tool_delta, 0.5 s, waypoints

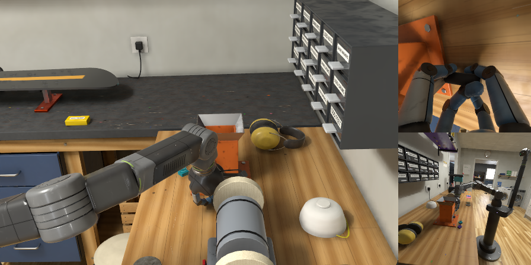R 4 694 973, 11 93 35, -79 30 -54, 18, tips 0 -32 147, 17 -7 145, -3 2 139, 24 -1 100. Camera 710, -2 44 90, 100 5 0

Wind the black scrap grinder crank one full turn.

R459526455500500501484t500514495i486504494m504494496r491501509
